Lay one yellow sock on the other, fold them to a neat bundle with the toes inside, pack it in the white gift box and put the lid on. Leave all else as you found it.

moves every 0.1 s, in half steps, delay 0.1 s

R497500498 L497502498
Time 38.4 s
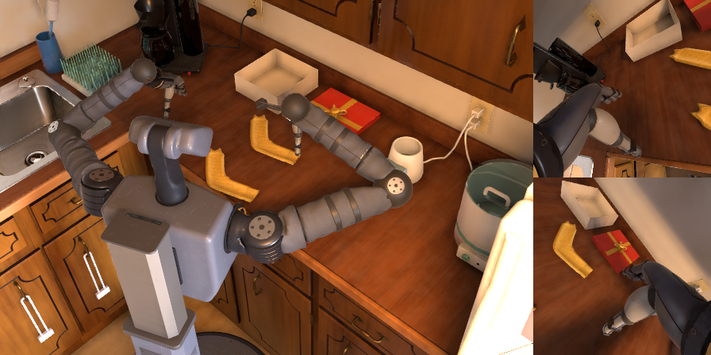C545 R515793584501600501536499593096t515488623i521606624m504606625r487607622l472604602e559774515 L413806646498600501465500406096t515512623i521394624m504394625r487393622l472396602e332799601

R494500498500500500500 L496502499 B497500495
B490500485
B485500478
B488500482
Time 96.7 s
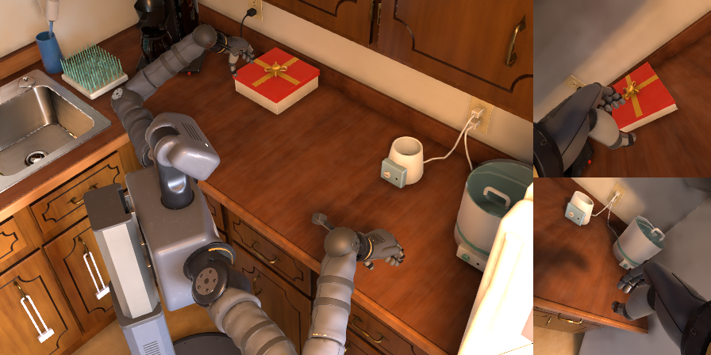C545 R554800481512599509579485560025t515527625i521567626m504567625r487567622l472569610e507780381 L467797680510599512436515424060t515491625i522416626m504416626r488415621l473413609e379790626

done
